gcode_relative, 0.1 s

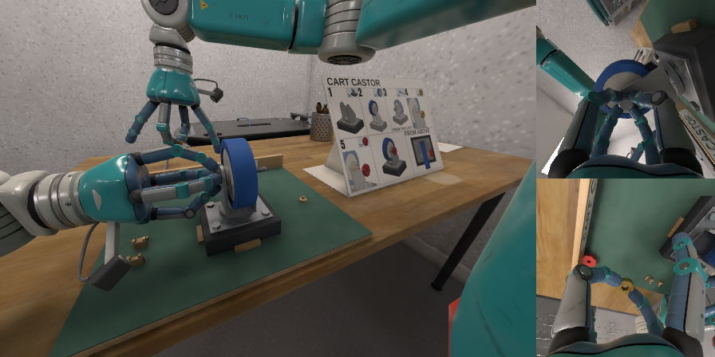R 522 -152 134, -3 19 -98, -79 60 14, 16, tips 0 -16 110, 79 0 120, 0 14 110, -83 0 118. L 365 -147 123, -30 -95 0, -18 6 -98, 16, tips 0 15 123, 14 0 122, 0 -14 123, -16 0 123. Base. Head -41 26. Camera 147 -61 227, 68 -60 -43, -66 -75 0

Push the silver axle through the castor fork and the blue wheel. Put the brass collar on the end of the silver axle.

T1 G91 G1 X-9.5 Y-4.9 Z15.0 A3.6 B1.1 C-1.9 S1.6
T1 M100 (ring) 3.1 0.0 1.7
T2 G91 G1 X0.8 Y0.3 Z0.5 A-0.4 B-0.3 C-0.1 S1.3
T2 M100 (ring) 1.2 0.0 -0.1
